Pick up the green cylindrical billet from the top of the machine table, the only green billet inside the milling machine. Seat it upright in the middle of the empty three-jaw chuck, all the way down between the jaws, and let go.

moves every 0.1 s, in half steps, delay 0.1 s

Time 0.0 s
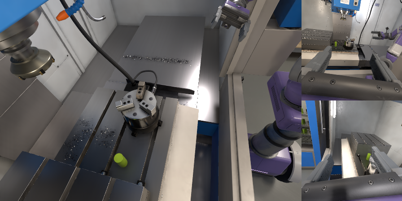C553 R559574371458507409413467538094e634533383 L673550253409507541541504591094e747535301

hold
R491504491500502498500
R477512476502506496500
R457522456503510492500
R437532441503516488500
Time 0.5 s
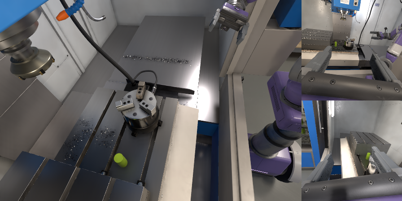C553 R554576366455509411414469541094e633532380 L673550254409507541541504591094e747535301

R426538430504520485500
R421542426504520483500
R421542426504520483500
R423542426504520483500
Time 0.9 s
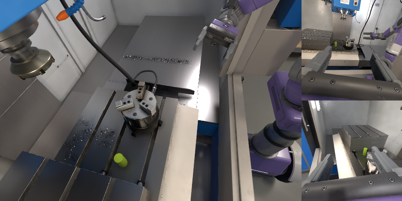C553 R538585351444517419417478552094e627531375 L673550253409507541541504591094e747535301

R426542428504522483500
R428542428504522483500
R427540426506520483500
R423540424506520485500
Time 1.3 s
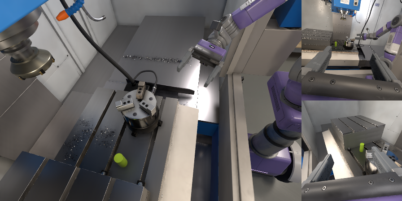C553 R522594335436528428424486563094e618532369 L673550253409507541541504591094e747535301

R421540424504522485500
R421540424504522483500
R423538424504522483500
R425536424504520485500
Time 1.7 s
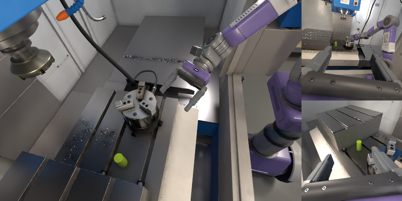C553 R505603318430538440433492574094e606535359 L673550253409507541541504591094e747535301

R425538426504520485500
R425542426504522485500
R426546428504522485500
R424546434504520483500
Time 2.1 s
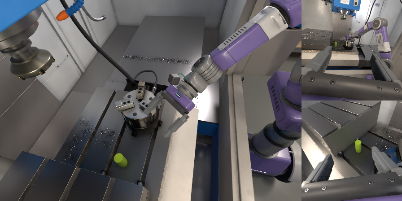C553 R489612303427548452444497583094e593542344 L673550253409507541541504591094e747535301

R428542446504518485500
R434538463503516490500
R441536472501514492500
R437540477501512494500
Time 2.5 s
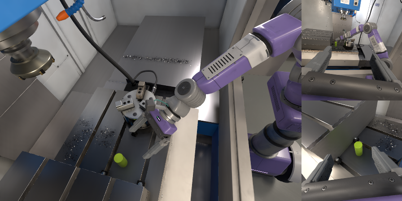C553 R475622293427557462454500589094e583554333 L673550254409507541541504591094e747535301

R427550476502508496500
R431554477502504498500
R447548490
R466530500
